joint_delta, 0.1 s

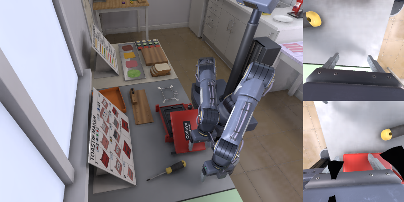R joints -65 82 5 29 -14 86 -21, 321 362 864, 2 1 -100, 100 1 2, 90. L joints 15 14 -36 99 -6 54 -136, 318 517 852, 0 0 -100, -100 0 0, 90. Torso joints 405. Base. Camera 662 840 1691, -14 -71 -69, -98 20 -1

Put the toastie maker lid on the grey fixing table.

R504504503500505503499500 L500500500499500502500500 B500500500
